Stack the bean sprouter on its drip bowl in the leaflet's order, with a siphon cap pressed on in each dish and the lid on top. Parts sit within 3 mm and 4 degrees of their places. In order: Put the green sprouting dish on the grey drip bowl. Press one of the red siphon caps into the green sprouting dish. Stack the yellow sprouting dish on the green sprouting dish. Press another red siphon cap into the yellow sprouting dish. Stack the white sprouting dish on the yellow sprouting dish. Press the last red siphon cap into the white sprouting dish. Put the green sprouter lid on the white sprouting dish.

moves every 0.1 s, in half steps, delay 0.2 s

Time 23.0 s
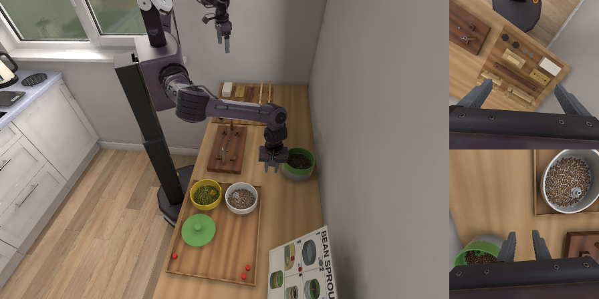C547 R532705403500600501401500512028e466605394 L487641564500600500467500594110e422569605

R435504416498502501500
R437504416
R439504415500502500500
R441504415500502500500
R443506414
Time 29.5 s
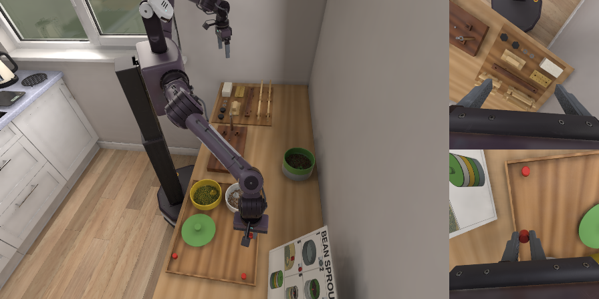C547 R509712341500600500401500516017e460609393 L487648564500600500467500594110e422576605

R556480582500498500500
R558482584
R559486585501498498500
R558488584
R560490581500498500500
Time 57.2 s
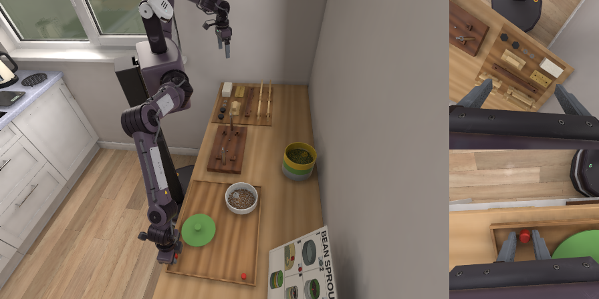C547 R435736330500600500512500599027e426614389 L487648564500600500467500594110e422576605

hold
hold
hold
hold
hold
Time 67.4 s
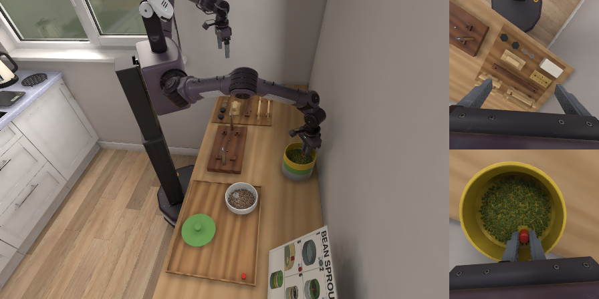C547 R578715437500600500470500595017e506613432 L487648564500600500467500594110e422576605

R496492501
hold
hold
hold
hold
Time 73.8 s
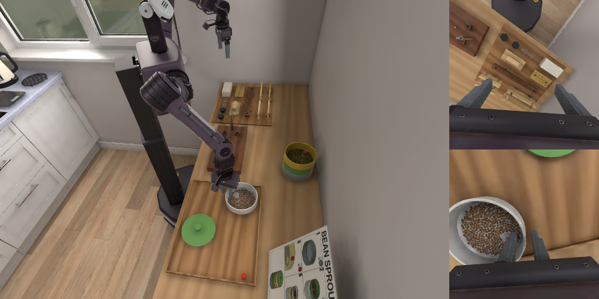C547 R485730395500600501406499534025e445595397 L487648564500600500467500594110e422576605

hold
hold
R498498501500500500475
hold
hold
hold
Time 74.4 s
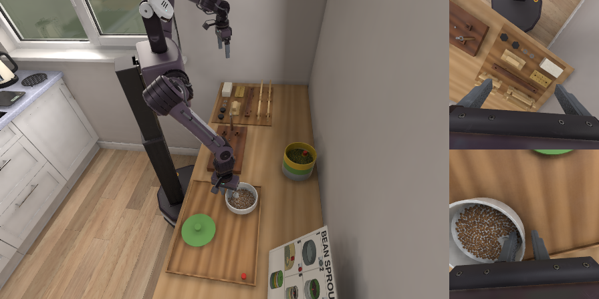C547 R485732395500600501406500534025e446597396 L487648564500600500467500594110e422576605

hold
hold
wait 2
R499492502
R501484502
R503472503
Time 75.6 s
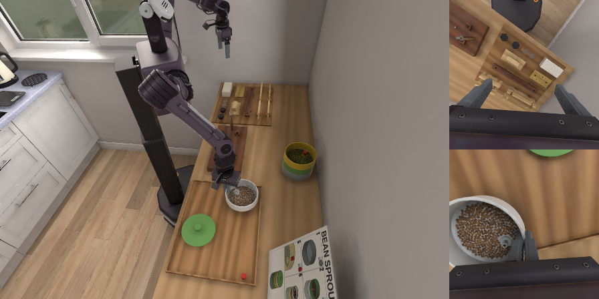C547 R486725396500600501406500534003e443593399 L487648564500600500467500594110e422576605

R539438520500488500500
R544438525500488500500e495494505
R550442530500488500500e500508494
R557448534499486498500e512520484
R568456537499486498500e531530477
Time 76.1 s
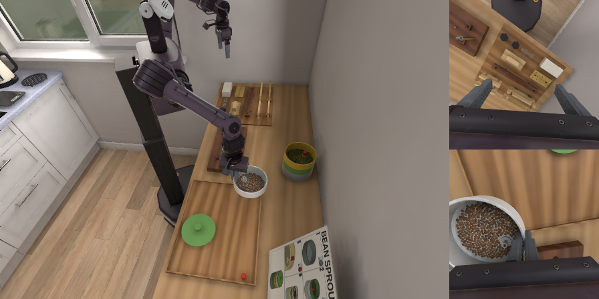C547 R496708401500600500403499525003e440587403 L487648564500600500467500594110e422576605

R577462539500486500500
R579474538500486500500
R580482540499486498500
R578488541499486498500
R573490540499486498500
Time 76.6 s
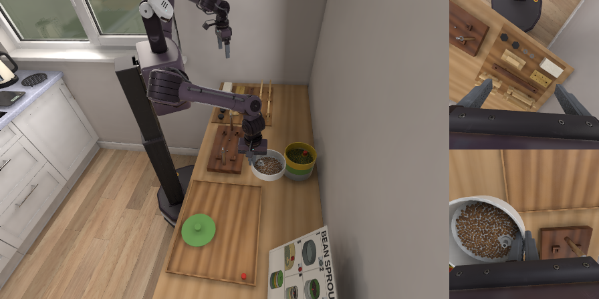C547 R516697411499600500401499512003e450593399 L487648564500600500467500594110e422576605

R571492539501488498500e572508522
R570492537501488498500
R567494533499488498500
R563496532499488498500
R554500531499490498500
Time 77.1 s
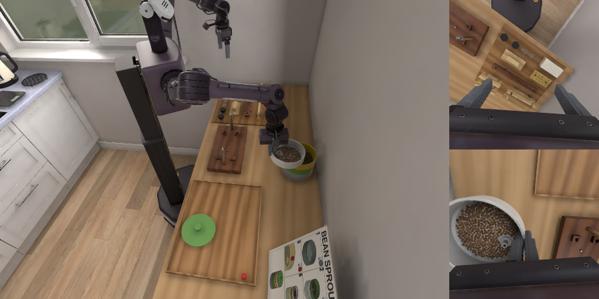C547 R537695422499600500400499499003e470596404 L487648564500600500467500594110e422576605

R545504527501492498500
R534512520501492498500
R523518515
R510516508499496498500
R503512503
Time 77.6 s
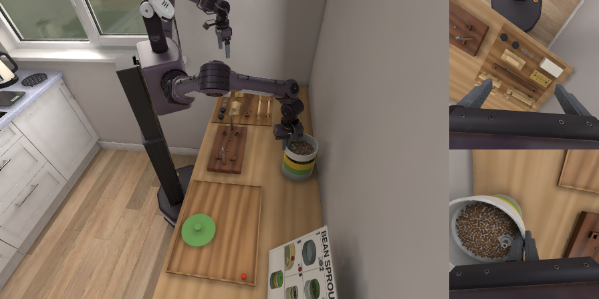C547 R552697429499600500401499489003e484597413 L487648564500600500467500594110e422576605

hold
hold
hold
hold
R496500501
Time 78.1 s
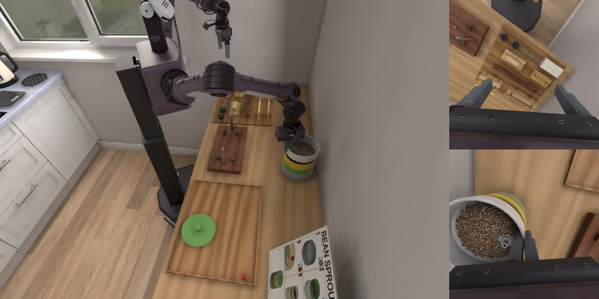C547 R554700430500600500401500488003e486598414 L487648564500600500467500594110e422576605

R496502501
R496506499
R496510499
R496512499
R496510501
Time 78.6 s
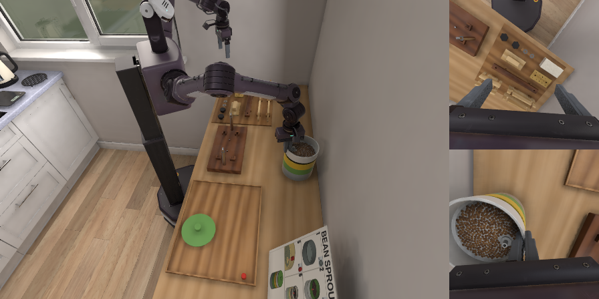C547 R554702430500600500401500488003e486598414 L487648564500600500467500594110e422576605

R496506501
R498502501
R498500501
hold
hold
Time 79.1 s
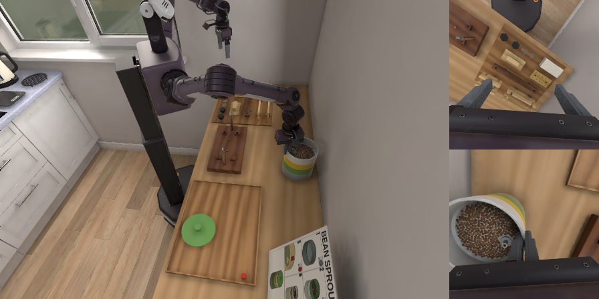C547 R554705430500600501401500488003e487600414 L487648564500600500467500594110e422576605

R496500501500500500521
hold
hold
hold
hold
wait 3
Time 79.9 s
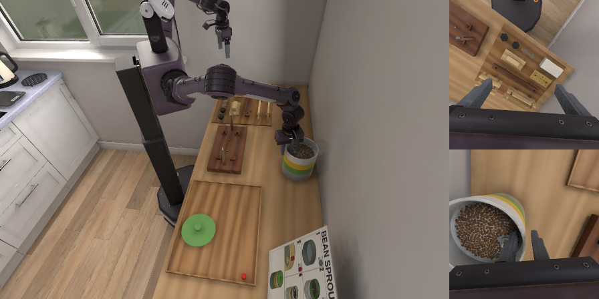C547 R554705430500600501401500488024e487600414 L487648564500600500467500594110e422576605

hold
R498492501
R496486501
R496478501
R496470501
R491460498
R487456491
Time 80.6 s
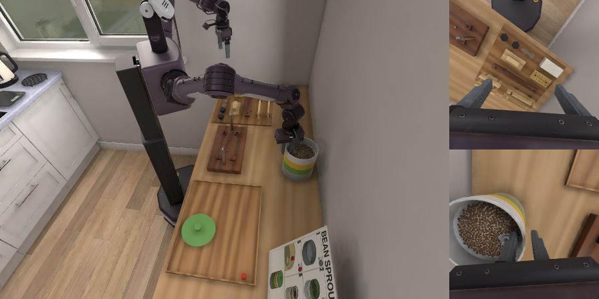C547 R554703430500600501401500488024e486599413 L487648564500600500467500594110e422576605

R477468475
R467482461
R460494447500502500500
R458504439500504500500
R455512434
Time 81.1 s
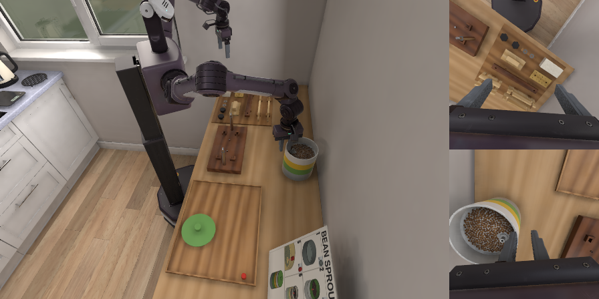C547 R549694424500600501401500488024e479596410 L487648564500600500467500594110e422576605

R452514432498504501504e463504477
R449514429
R450510423498504501500
R449512419500504500500
R449514419500504500500
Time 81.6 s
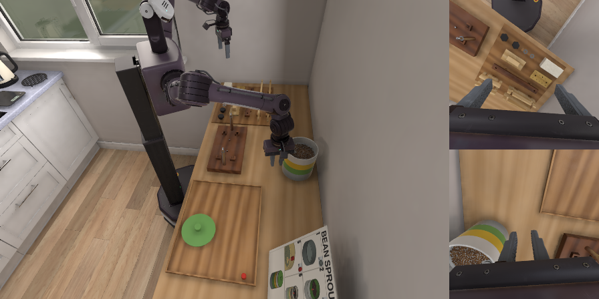C547 R538697406500600500400500491026e467597401 L487648564500600500467500594110e422576605

R447516419498504501500
R445518420498504501500
R442518418500506500500
R444518416500506500500
R448518415
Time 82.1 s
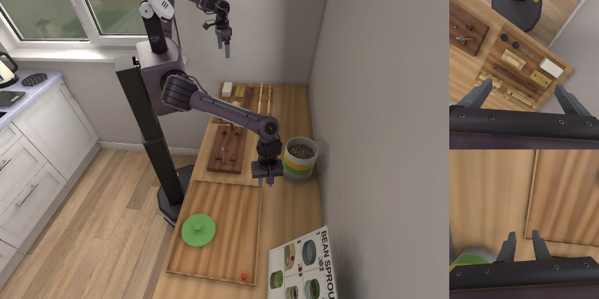C547 R524702383500600500400500495028e457597398 L487648564500600500467500594110e422576605

R451518412498504501500
R451516414500506500500
R452518418
R454520417498504499500
R456520417498504499500
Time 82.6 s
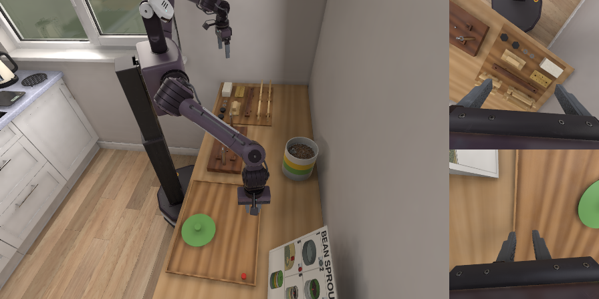C547 R510708358500600501400500500028e453599396 L487648564500600500467500594110e422576605

R463516417500504500500
R470514421500504500500
R479516425498504501500
R489516428498504501500
R497516435
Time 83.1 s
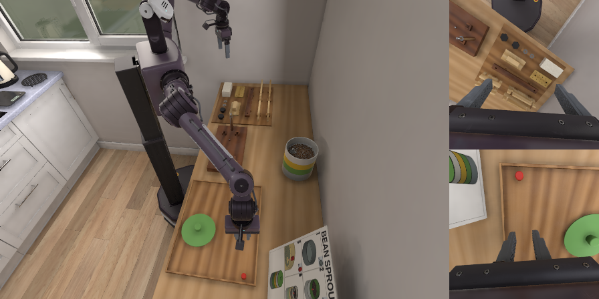C547 R500713335500600501400500503028e457608392 L487648564500600500467500594110e422576605

R501516442499502498500
R501516450
R501516460498502501500
R500518471
R496518478498502499500
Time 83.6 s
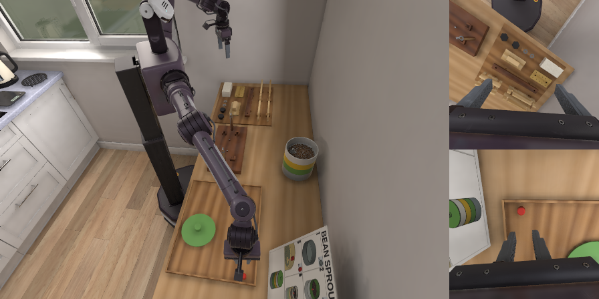C547 R499718317500600501400500505028e466626390 L487648564500600500467500594110e422576605

R495512489
R495506497
R496502501
hold
hold
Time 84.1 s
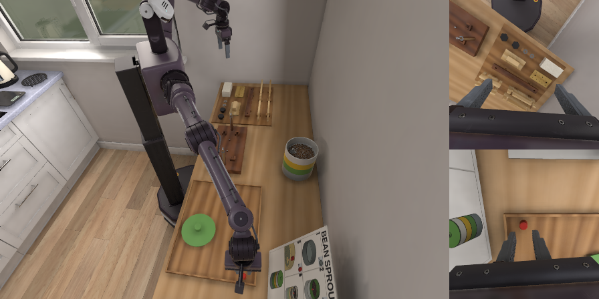C547 R500723312500600500400500507028e469635390 L487648564500600500467500594110e422576605

hold
hold
hold
R493496506
R494494508
hold
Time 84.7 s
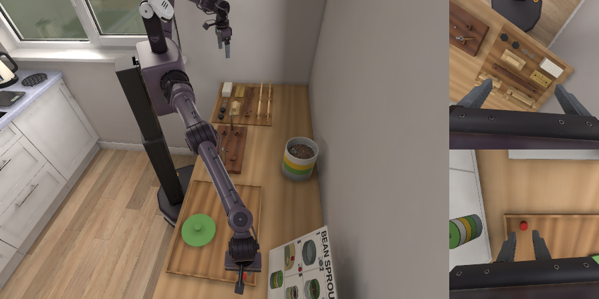C547 R500723311500600500400500507028e469635390 L487648564500600500467500594110e422576605

R495496504
hold
hold
R495502504 L496504501
R495514504e502518499 L496516501e505516496
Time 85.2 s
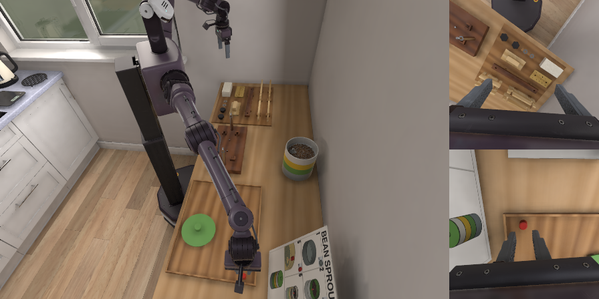C547 R499723312500600500400500507028e469635390 L487648564500600500467500594110e422576605

R495530504e502536499 L497532503e505534496
R497542505e500544500 L499544502e505542496
R497542503e500542500 L498544501e505542496
R497534503e500540500 L496536501e503538495
R495518504e502528501 L496522501e500526494
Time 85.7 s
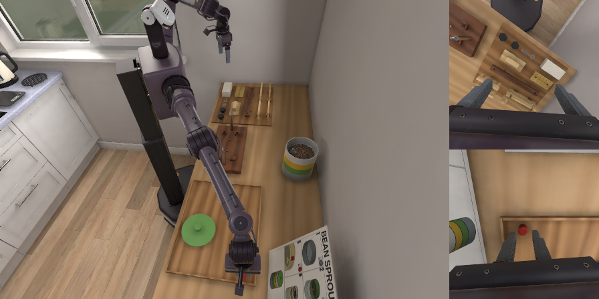C547 R499731312500600500400500507028e469641390 L487656564500600500467500594110e422582606

Re500510500
hold
R495498505
hold
hold
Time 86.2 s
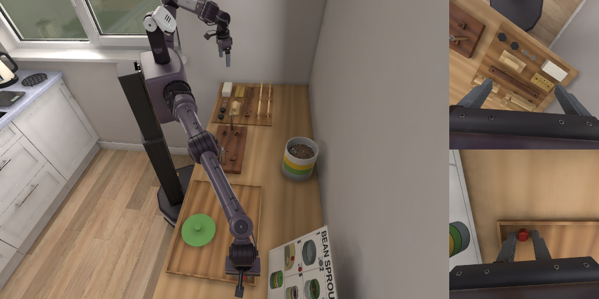C547 R499735312500600500400500507028e469647390 L487660564500600500467500594110e422588605

R498498501
R498498499500502500472
hold
hold
hold
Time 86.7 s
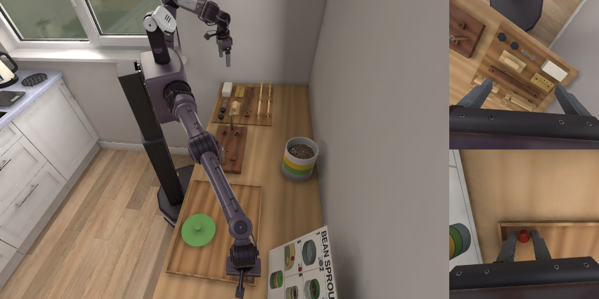C547 R500735311500600500400500508028e469648390 L487660564500600500467500594110e422588605

hold
hold
hold
hold
hold
hold
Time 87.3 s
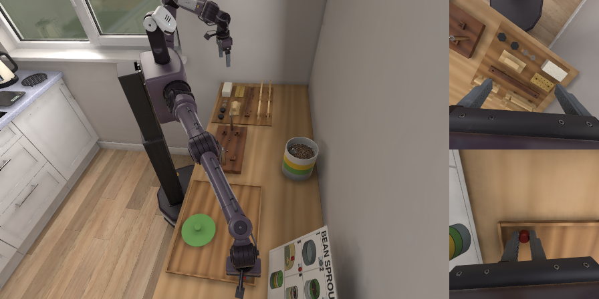C547 R500735311500600500400500508018e469648390 L487660564500600500467500594110e422588605

R497492505e500496500 L497494503e506494498
R497480505e500484500 L497482503e506482498
R495464504e500468500 L496466501e503466497
R495450504e500456500 L496454501e502456493
R495444504e500452500 L496448501e502454491
R495450505e500458500 L496454501e504458493
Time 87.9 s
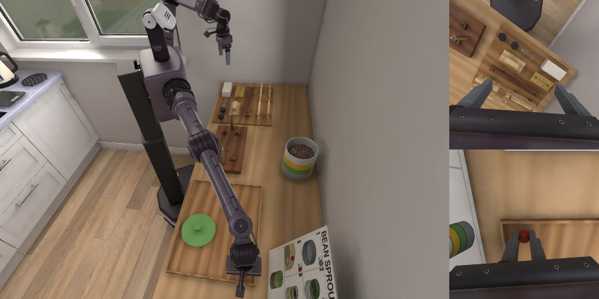C547 R500732311500600500400500508017e469644390 L487656564500600500467500594110e422584605

R495458505e500462500 L498460501e505460496
R495464504e500464500 L499466502e506460498
R495472505e500470500 L497474503e507466502
Re501486502
R495496504 L496498501
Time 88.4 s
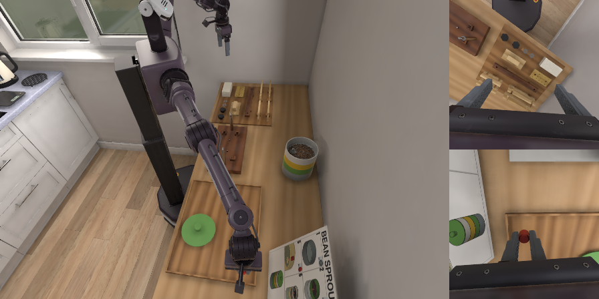C547 R500719311500600500400500508017e469632390 L487644564500600500467500594110e421573605

hold
hold
hold
R496492507
R497488513
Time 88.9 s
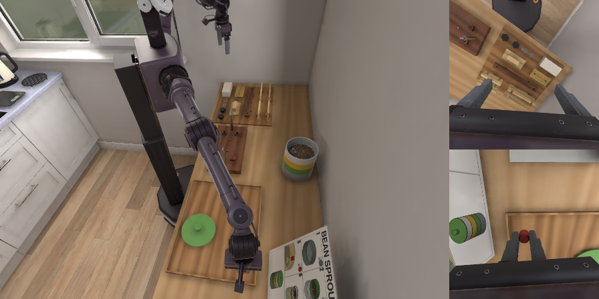C547 R500718311500600500400500508017e469631390 L487642564500600500467500594110e422571605

R500484521e501476502
R502482529e499466502
R504476536e495456504
R505472542e488450501
R506470550e480440503
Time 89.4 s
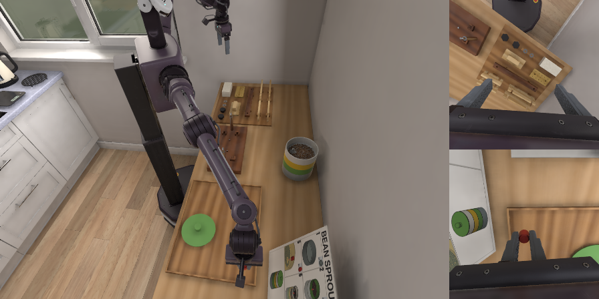C547 R501716314500600500400500508017e469626390 L487642564500600500467500594110e422571605

R507468556502498499500
R513466563502494499500
R521466569500488500500
R526470574501484502500
R529472575502484499500
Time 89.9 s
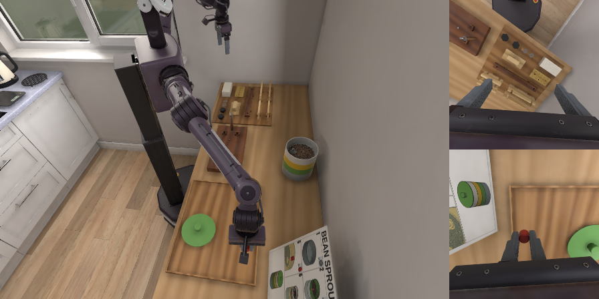C547 R504708328500600500400500506017e463609391 L487642564500600500467500594110e422571605

R532472578502482499500
R534472580500480500500
R535476584500480500500
R539476589502482499500
R541478590502480499500
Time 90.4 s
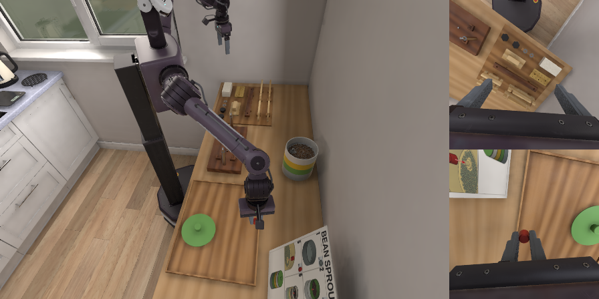C547 R513700349500600500401500489017e459597396 L487642564500600500467500594110e422571605

R545480587500480500500
R547480589500480500500
R545480587500478500500
R545482587502478499500
R543484588502480499500
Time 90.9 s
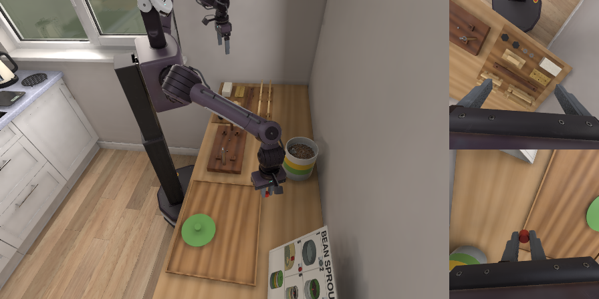C547 R526695373500600500405500470017e461591400 L487642564500600500467500594110e422571605

R543484590500480500500
R543486590500480500500
R542490586502480499500
R543492580502482499500
R542492576500482500500
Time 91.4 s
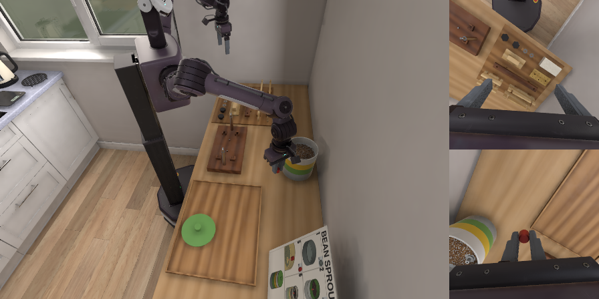C547 R539691398499600500413499452017e469589405 L487642564500600500467500594110e422571605

R539494574499482498500
R536496571501484498500
R535496565502484499500
R533498559500486500500
R529502552500488500500
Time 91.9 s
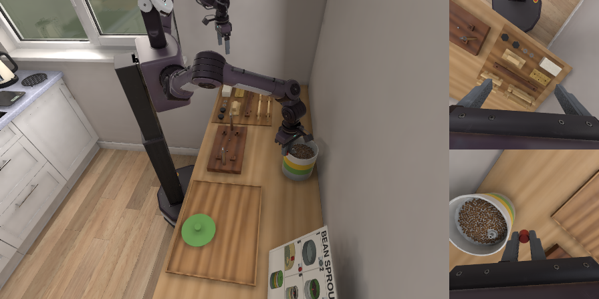C547 R551690418499600500422500437017e480588413 L487642564500600500467500594110e422571605

R527506546502488499500
R523510539501490498500e531516521
R516512529499492498500e527518513
R510512520500494500500
R506510515500496500500
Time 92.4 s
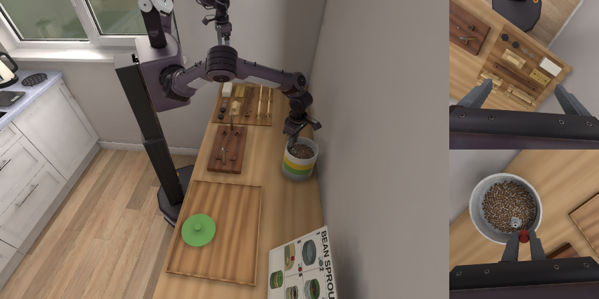C547 R560692432499600500430500428017e489589421 L487642564500600500467500594110e422571605

R502508508499498498500
hold
hold
R496498501
hold
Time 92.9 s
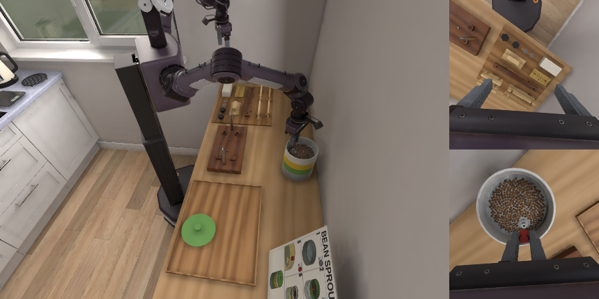C547 R562695435500600500433500426017e492591423 L487642564500600500467500594110e422570605

hold
hold
R498498499
hold
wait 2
R498502501
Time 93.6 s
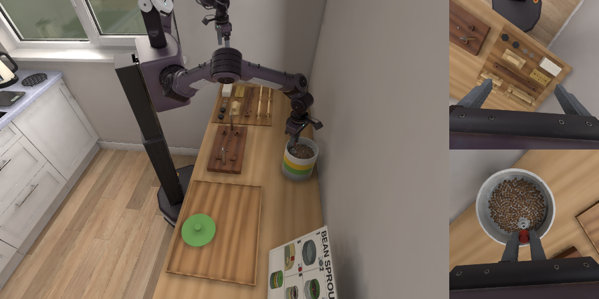C547 R562695435500600500433500426017e492591423 L487642564500600500467500594110e422571605

R500506500
R500514500
R500518500
R500520500
R498518501
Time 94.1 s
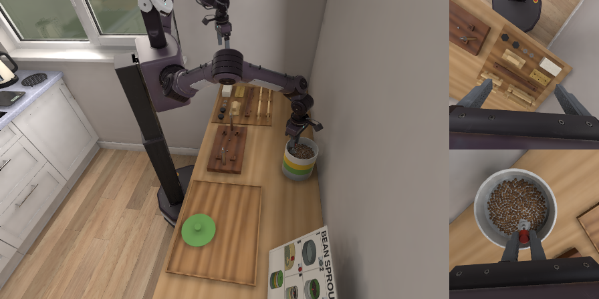C547 R562698435500600500433500426017e493592423 L487642564500600500467500594110e422570605

R496514501
R497508503
hold
R496500501
hold
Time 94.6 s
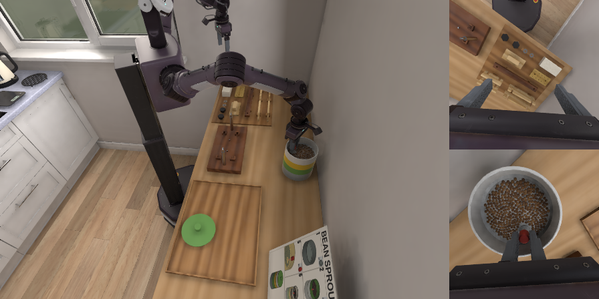C547 R563702435500600500433500426017e495595423 L487642564500600500467500594110e422570605

hold
R496498499
R496500499
R498502499
R498504501
R497506503
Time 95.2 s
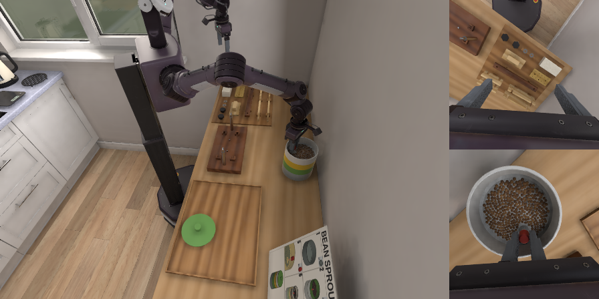C547 R562703435500600500433500426017e495595423 L487642564500600500467500594110e422570605

R497508503
hold
hold
hold
R496502501
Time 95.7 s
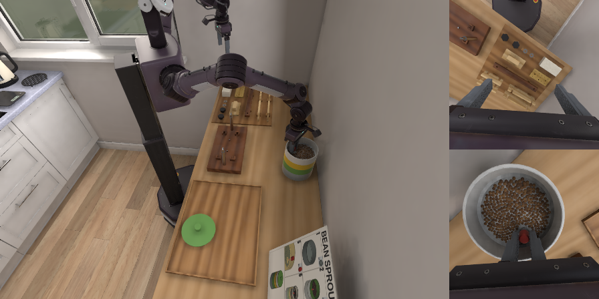C547 R563704435500600500433500426017e495596423 L487642564500600500467500594110e422571605

R496506501
R498508501
R498506501
R498508501
R498512501
hold
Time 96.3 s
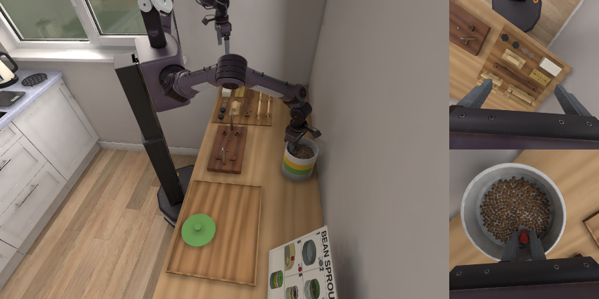C547 R563706435500600500433500426017e496597423 L487642564500600500467500594110e422570605

hold
R498506501
R499500502 L500500500
R497498503
R497494503
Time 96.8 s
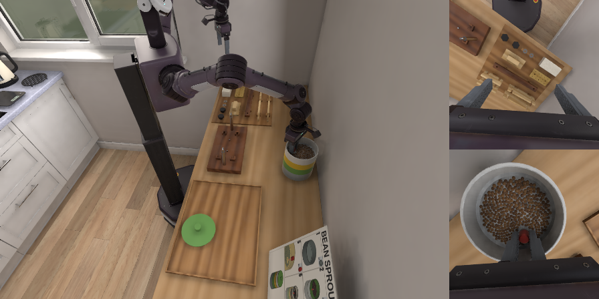C547 R563706435500600500432500426017e496597423 L487642564500600500467500594110e422570605

hold
hold
hold
hold
hold
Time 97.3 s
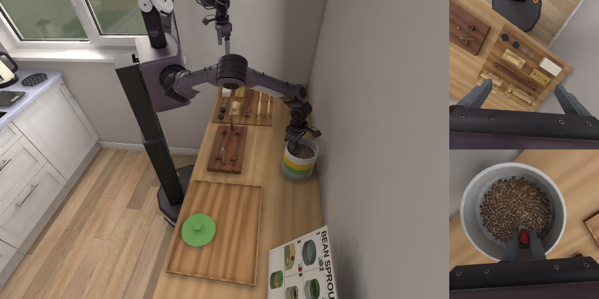C547 R563706435500600500433500426017e496597423 L487642564500600500467500594110e422571605

R498494501
R496492501
hold
hold
hold
hold
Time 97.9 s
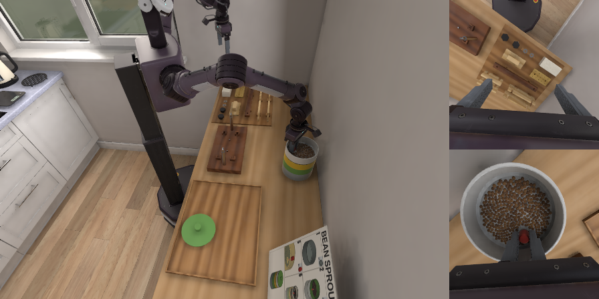C547 R563705435500600500433500426017e496596423 L487642564500600500467500594110e422571605

R498500501
R498504501500500500514
R496502501500500500508
hold
hold
hold
